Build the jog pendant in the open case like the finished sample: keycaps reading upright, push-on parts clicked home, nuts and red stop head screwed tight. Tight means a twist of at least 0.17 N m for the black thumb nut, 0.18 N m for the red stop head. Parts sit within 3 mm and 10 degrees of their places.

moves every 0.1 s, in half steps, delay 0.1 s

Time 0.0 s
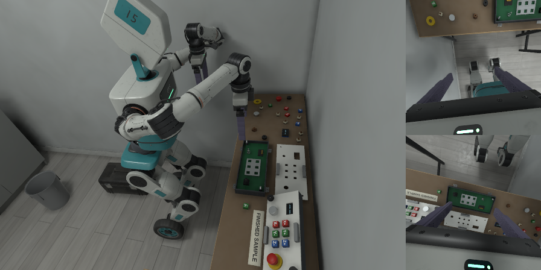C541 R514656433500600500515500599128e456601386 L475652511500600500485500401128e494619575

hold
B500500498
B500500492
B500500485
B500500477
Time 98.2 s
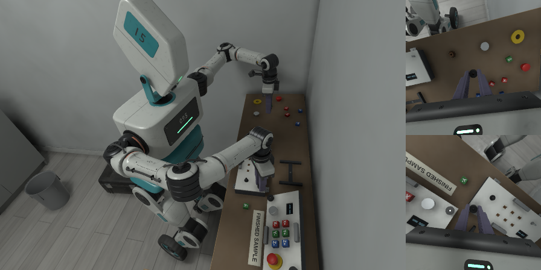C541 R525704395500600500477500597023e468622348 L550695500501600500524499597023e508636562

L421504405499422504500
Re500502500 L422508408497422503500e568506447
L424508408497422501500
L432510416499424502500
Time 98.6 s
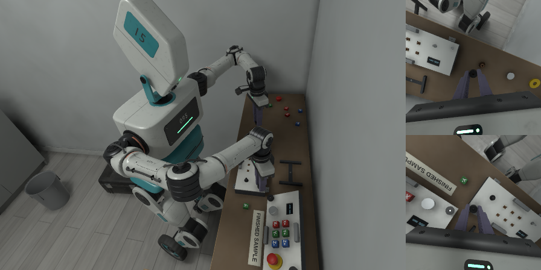C541 R525704395500600500477500597023e468622348 L533696480500600500466500594023e520638553

L438516427499428502500
L456518448499440502500
L475518471497456501500
L490514487497474501500
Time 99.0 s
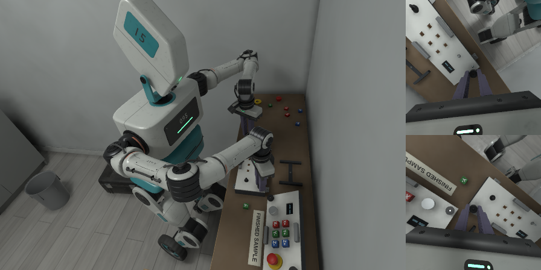C541 R525704395500600500477500597023e468622348 L520699464501600501423500564023e534640537

hold
hold
L500500500
L500504500
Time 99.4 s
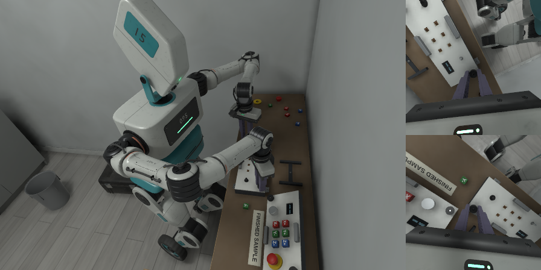C541 R525704395500600500477500597023e468622348 L519700463500600500417500555023e535640536

L500508500
L502512501
L502512501
L500512500
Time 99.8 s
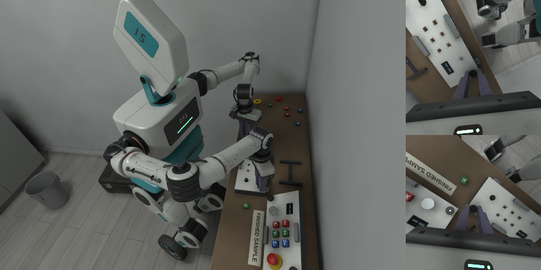C541 R525704395500600500477500597023e468622348 L519702463500600500417500555023e535641536

L500510500
L500506500
hold
hold
R500502500500550500500 L500502500500550500500
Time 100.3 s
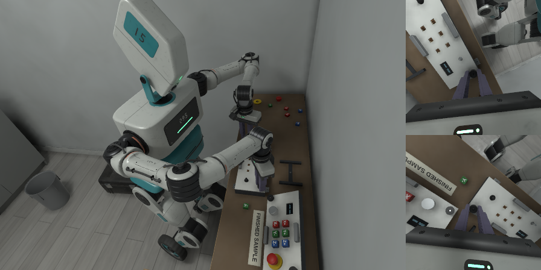C541 R525704395500600500477500597023e468622348 L519704463500600500417500555023e535642536

R500502500500600500500 L500502500500600500500e500498500
R500502500500616500500 L500502500500618500500
R500502500500618500500e499478508 L500502500500618500500
R500502500500618500500 L500502500500618500500
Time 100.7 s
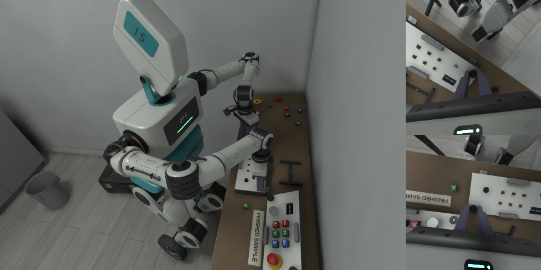C541 R525704395500600500535500594023e468621348 L519704463500600500462500592023e535641536

R500502500500618500500 L500502500500618500500e500498500
R500502500500620500500 L500502500500620500500
R500502500500620500500 L500502500500620500500
R500502500500618500500 L500502500500618500500
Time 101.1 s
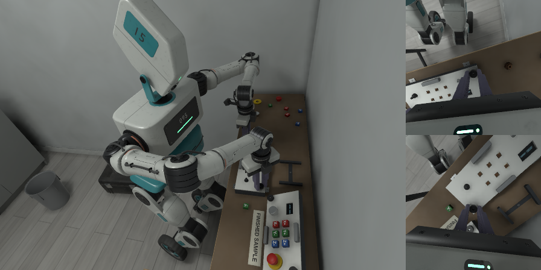C541 R525704395500600500595500530023e468616350 L519704463500600500548500588023e535641536

R500502500500618500500e499476514 L500502500501618498500e500496500
R500502500500618500500 L500502500501618498500
R500502500500618500500 L500502500500618500500
R500502500500618500500 L500502500500620500500
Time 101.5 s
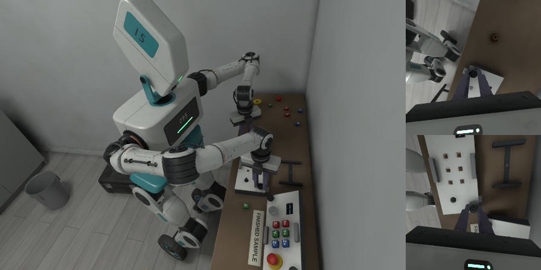C541 R525704395500600500583500445023e468611353 L519704462500600500599500517023e535641536

R500502500499618502500e500474522 L500502500500620500500
R500502500499620502500 L500502500500618500500
R500502500500620500500 L500500500500618500500e500498500
R500502500500618500500 L500500500500618500500
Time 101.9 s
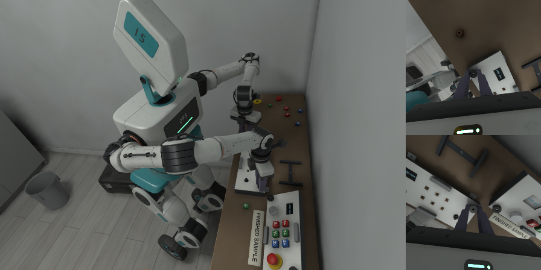C541 R525704395500600500508500400023e468606357 L519704462500600500575500433023e535642536

R500502500500618500500 L502500501500618500500
R499502502500618500500 L502500501500618500500
R499502502500618500500e499472536 L502500501500618500500e499494502
R500502500500618500500 L502500501500620500500
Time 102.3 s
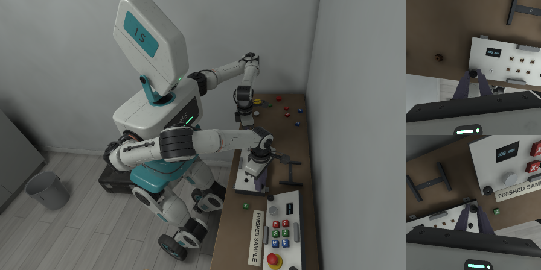C541 R525704395500600500427500432023e468600362 L519704463500600500495500400023e535642536

R500502500499610502510e501488520 L502500501500612500510
R500502500500568500509 L502500501500568500509
R500502500500524500500 L500500500500524500500
hold
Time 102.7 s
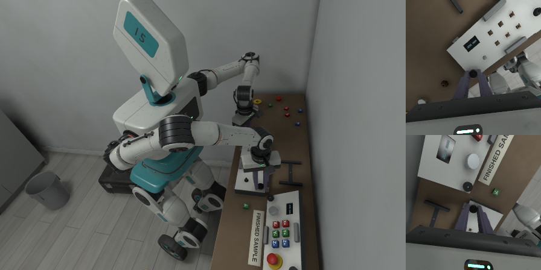C541 R525704395500600500400500499023e467597367 L519704463500600500428500430023e535641536

hold
R500500500 L500500500
R499498502500490500500e500506489 L500500500500492500500
R499498502500450500500e500524466 L500500500500450500500
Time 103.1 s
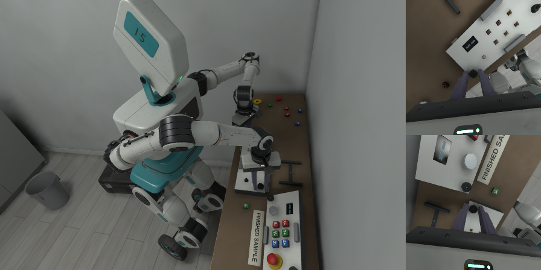C541 R524704395500600500400500501032e467597367 L519704463500600500427500432032e535641536

R501500498500406500500 L500502500500404500500
R501502498500386500500 L501502498500386500500
R500500500500382500500 L500500500500382500500
R500500500500382500500 L500500500500382500500
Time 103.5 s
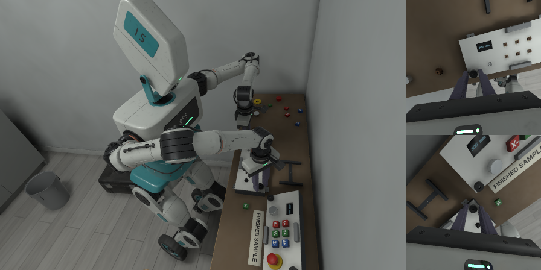C541 R524704395500600500417500444032e468603360 L519704463500600500478500403032e535642536

R501500498500382500500 L500500500500382500500e500494500
R500500500500382500500 L500500500500382500500
R500500500502382501500 L500500500500380500500
R500500500502382501500 L500500500500380500500
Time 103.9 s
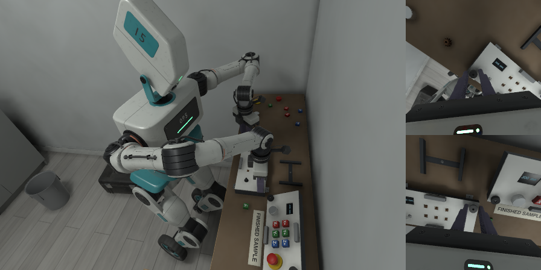C541 R524704395500600500492500400032e468609355 L519704463500600500562500422032e535641536

R500500500501382498500e499518487 L501500498500382500500
R500502500501382498500 L500500500500382500500
R500500500500382500500 L500500500500382500500e500494500
R500500500500382500500 L500500500500382500500
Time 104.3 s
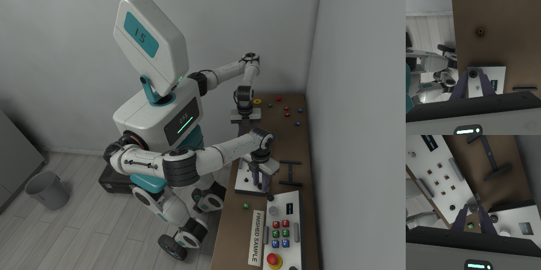C541 R524704395500600500573500431032e468614351 L519704463500600500600500501032e535642536

R500500500500380500500 L500500500498382499500
R499502502500380500500 L500500500500382500500
R500500500500382500500e501514496 L500500500500382500500
R500500500500382500500 L500500500500382500500
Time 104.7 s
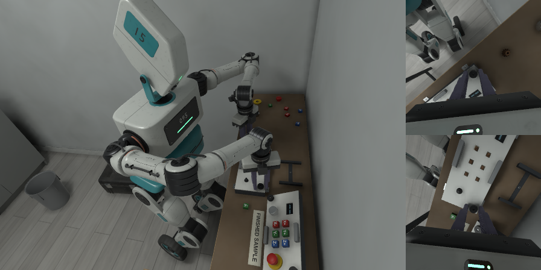C541 R524704396500600500599500515032e468619349 L519704463500600500562500578032e535642536

R500500500500382500500 L500500500500380500500e501494498
R500500500500382500500 L500500500500380500500
R500500500500382500500 L500500500500382500500
R500500500500382500500 L499500502502382501500
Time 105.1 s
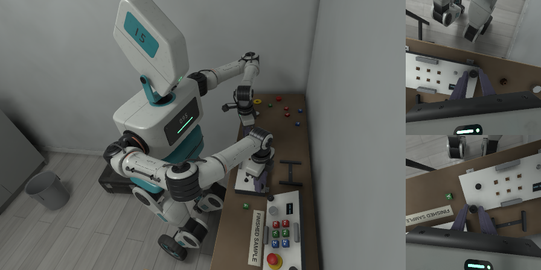C541 R524704395500600500550499587032e468622347 L519704462500600500477501597032e535641536

R500500500498390499480e502504501 L500500500500390500480
R500502500498432499500 L500500500500432500500
R500500500500476500500 L500500500500476500500
R500500500
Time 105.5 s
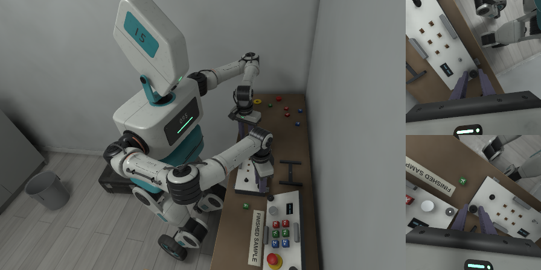C541 R524704395500600500479500598032e468624347 L519704463500600500417500556024e535642536

hold
hold
hold
hold
R500500500500550500500 L500500500500550500500
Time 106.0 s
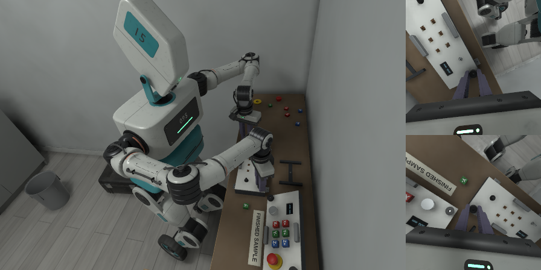C541 R524704395500600500477500597023e468624347 L519704463500600500416500555023e535642536

R500500500500600500500 L500500500500600500500
R500500500500616500500 L500500500500616500500e500492500
R500500500500618500500 L500500500500618500500
R500500500500618500500e502482507 L500500500500620500500
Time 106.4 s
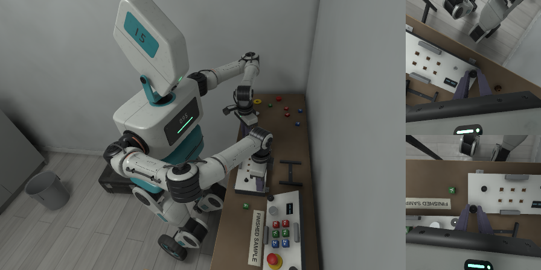C541 R524704395500600500545500589023e468623347 L519704463500600500472500596023e535641536

R500500500500618500500 L500500500500618500500
R500500500500618500500 L500500500500618500500
R500500500500620500500 L500500500500618500500
R500500500500620500500e500480511 L500500500500618500500
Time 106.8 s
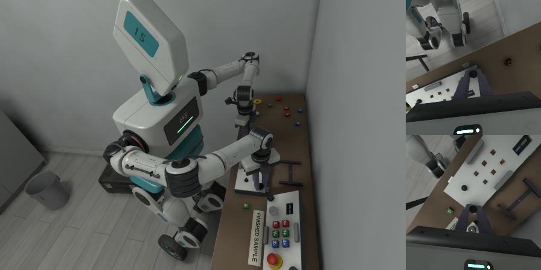C541 R525704396500600500598500520023e468619349 L519704463500600500558500582023e535641536

R498500499500618500500 L500500500500620500500
R498500499500618500500 L500500500500620500500
R498500499500618500500e501478513 L500500500500618500500e498494499
R498500499500618500500 L502500501500618500500
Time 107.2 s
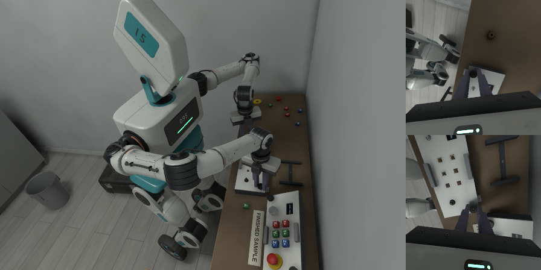C541 R525704395500600500576500436023e468615351 L519704463500600500600500506023e535642536

R498500499500618500500 L502500501500618500500
R498500499499618502500e500476517 L502500501501618498500
R498500499501620503500 L502500501501618498500
R497500501500620500500 L502500501500618500500
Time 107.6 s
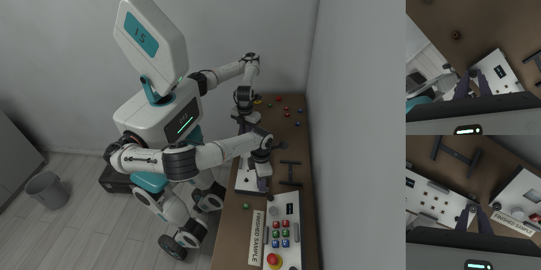C541 R525704395500600500497500400023e468610354 L519704463500600500567500426023e535642536

R497500501500618500500 L502500501500620500500e499496502
R497500501500618500500 L502500501500620500500
R497500501499618502500e500470528 L502500501500618500500
R497500501499618502500 L502500501498618499500
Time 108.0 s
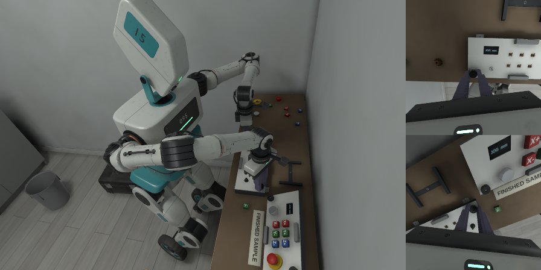C541 R525704395500600500420500440022e468605358 L519704463500600500483500401023e535642536

R497500501500610500510 L502500501498610499510
R499500502500568500500 L502500501500568500500
R499500502499524502500 L500500500500524500500
hold
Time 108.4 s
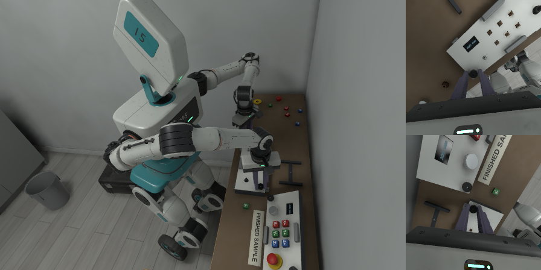C541 R525704395500600500400500500024e467600363 L519704463500600500428500431033e535642536

R500500500 L500500500
hold
R500500500500490500500 L500500500500492500500
R500500500500450500500 L500500500500450500500
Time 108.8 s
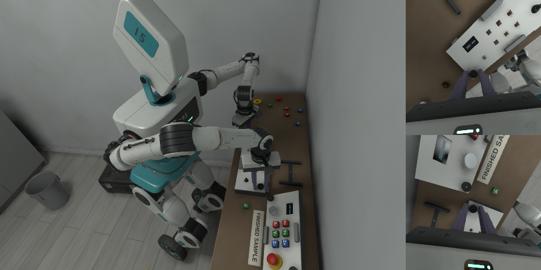C541 R524704396500600500400500499032e468600363 L519704463500600500428500431033e535642536

R501500498500406500500 L500500500500406500500
R501500498500386500500 L500500500500386500500e500496500
R500500500500382500500 L500500500500382500500
R500500500500382500500 L500500500500380500500
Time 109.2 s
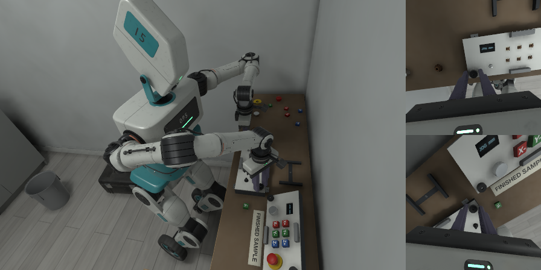C541 R525704395500600500424500435032e468604359 L519704463500600500489500401033e535642536

R500500500502382501500e499524480 L500500500500382500500
R500500500502382501500 L500500500500382500500e501494498
R502500501501382498500 L500500500500382500500
R500500500501382498500 L501500498500382500500
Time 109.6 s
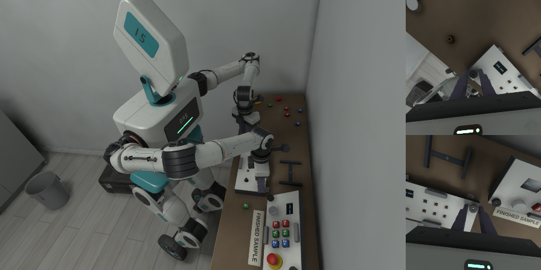C541 R524704395500600500503500400032e468609354 L519704463500600500571500429033e535642536

R500502500500382500500 L500502500500380500500
R500502500500382500500 L500500500498380499500
R500500500500382500500e503518493 L500500500498382499500
R499500502500380500500 L498500499500382500500
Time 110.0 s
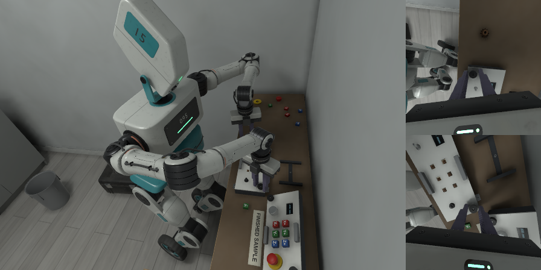C541 R525704395500600500580500440032e468615351 L519704463500600500599500512033e535642536

R500500500500380500500 L500500500500382500500e501496503
R500500500500382500500 L500500500500382500500
R500500500500382500500 L500500500500382500500
R500500500500382500500e501510496 L500500500500382500500
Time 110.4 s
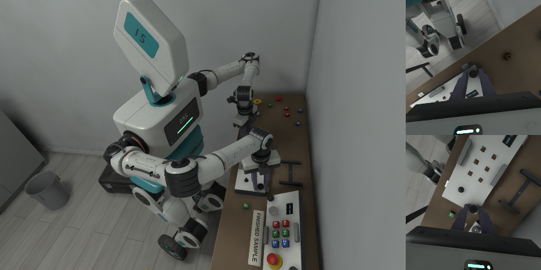C541 R525704395500600500597500526032e468619349 L519704463500600500553500585033e535642536

R500500500500382500500 L500500500500382500500
R500500500500382500500 L500500500500382500500
R500502500499382502500 L500500500500382500500
R500500500500382500500 L500500500500380500500e501492498
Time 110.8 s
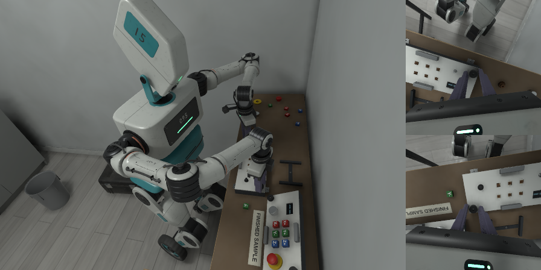C541 R524704395500600500540500592032e468622347 L519704463500600500467500594033e535642536

R499500502500390500480 L500500500500388500480
R500500500500432500500 L500500500500432500500
R500500500500476500500 L500500500500476500500
hold
